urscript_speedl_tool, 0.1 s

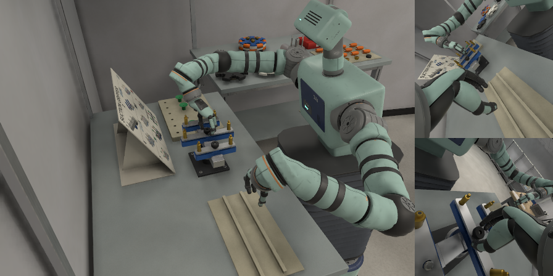R -21 622 914, 0 100 -1, 68 0 -74, 33, tips 12 16 104, 18 62 105, 3 62 105. L 110 611 584, 0 100 0, 31 0 -95, 36, tips 13 -15 104, 18 -64 105, 3 -63 105. Base. Camera 750, -2 58 81, 100 3 0

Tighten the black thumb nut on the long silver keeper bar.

speedl(in_tool([-0.003, -0.002, 0.003, 0.00, 0.01, -0.45]), a=5) # right
rq_move(149) # right
set_thumb([0.000, 0.000, 0.000]) # right
set_index([0.000, 0.000, 0.000]) # right
set_middle([0.000, 0.000, 0.000]) # right
speedl(in_tool([0.000, 0.000, 0.000, 0.00, 0.00, 0.00]), a=5) # left
rq_move(141) # left
set_thumb([0.000, 0.000, 0.000]) # left
set_index([0.000, 0.000, 0.000]) # left
set_middle([0.000, 0.000, 0.000]) # left
set_base([0.000, 0.000, 0.00])
